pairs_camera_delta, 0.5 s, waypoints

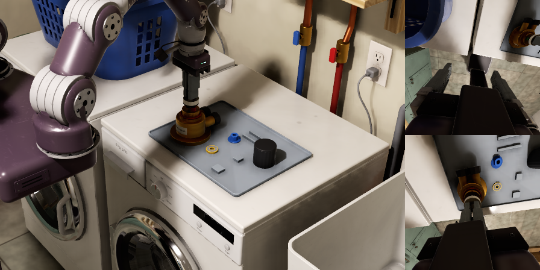R -30 -112 1780, -2 83 55, 66 43 -62, 9. L -255 -310 1794, -2 83 55, 65 43 -63, 94. Base. Camera 1031, 2 -83 -55

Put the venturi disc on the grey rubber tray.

R: position x=+0 y=-10 z=-6 rotation rx=+0.0 ry=+0.0 rz=-0.1 grip=-3 | L: position x=+0 y=+0 z=+0 rotation rx=+0.1 ry=+0.0 rz=+0.0 | base forward=+0 left=-1 turn_left=+0.0
